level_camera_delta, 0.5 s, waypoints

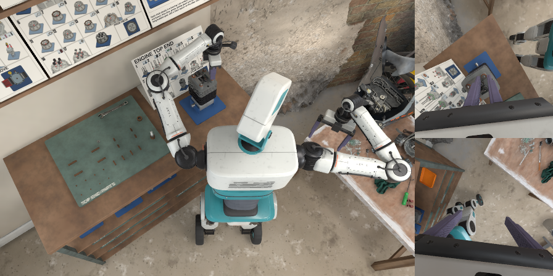R 569 1286 634, -10 98 -18, 87 0 -49, 128. L 45 1185 933, 0 100 0, 18 0 -98, 20. Base. Camera 1465, 2 89 45, 100 -2 0

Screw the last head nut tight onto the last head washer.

R501500499500501500500 L423487471510489499500 B500500500
